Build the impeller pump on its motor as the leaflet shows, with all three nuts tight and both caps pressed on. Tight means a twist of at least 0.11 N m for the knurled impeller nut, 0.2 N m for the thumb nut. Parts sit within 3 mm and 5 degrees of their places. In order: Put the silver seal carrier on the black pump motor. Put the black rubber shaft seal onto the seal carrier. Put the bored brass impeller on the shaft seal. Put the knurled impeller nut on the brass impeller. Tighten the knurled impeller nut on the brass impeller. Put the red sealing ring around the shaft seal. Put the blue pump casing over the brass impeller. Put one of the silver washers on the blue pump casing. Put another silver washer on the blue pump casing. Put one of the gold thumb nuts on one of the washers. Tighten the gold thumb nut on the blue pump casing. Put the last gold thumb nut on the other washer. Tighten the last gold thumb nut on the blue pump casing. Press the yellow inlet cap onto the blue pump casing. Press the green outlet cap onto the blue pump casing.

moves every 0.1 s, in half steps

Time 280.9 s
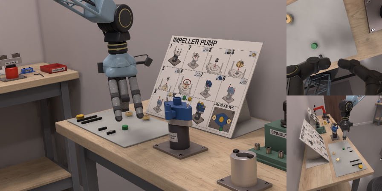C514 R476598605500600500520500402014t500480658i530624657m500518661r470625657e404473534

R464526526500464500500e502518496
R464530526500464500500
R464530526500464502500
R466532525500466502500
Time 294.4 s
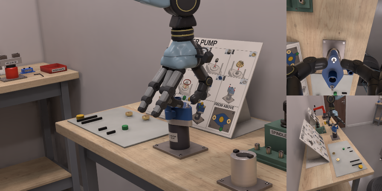C514 R522586561500600500416500446027t500474657i530623659m500524660r470624657e415477542

Ri500503497
Ri500503497
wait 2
R500490500i500503497
R500480500
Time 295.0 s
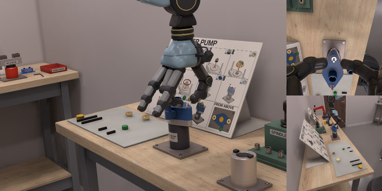C514 R522585561500600500416500446027t500473658i530620661m500524660r470624657e415477542

R498470502i500503497
R495466507
R491470515i500503497
R486476523i500503497
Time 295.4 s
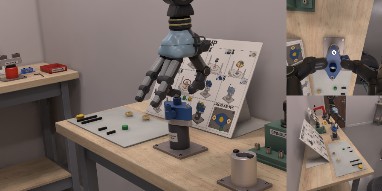C514 R521578563500600500416500446027t500473658i530618663m500524660r470624657e413473542

R483482528i500506494
R483484528
R486488521
R491492515
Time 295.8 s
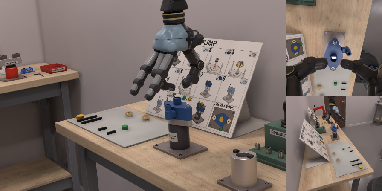C514 R518575568501600499416500446027t500473658i530619662m500524660r470624657e411468542

R497496506
hold
hold
hold
R493500515500498500500
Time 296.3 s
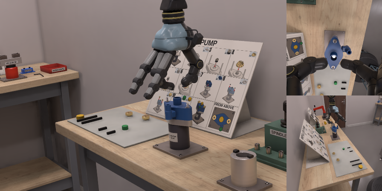C514 R518575569500600500416500446027t500473658i530619662m500524660r470624657e411468542

R487500531500494500500
R480500546500490500500
R475502555500488500500e496494498
R474502559500486500500
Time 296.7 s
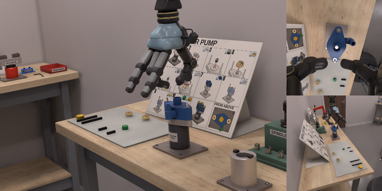C514 R514575578500600500420500441027t500473658i530619662m500524660r470624657e411466542

R474500559502486502500
R478500558502486502500
R477504556500486500500
R479514554500484500500
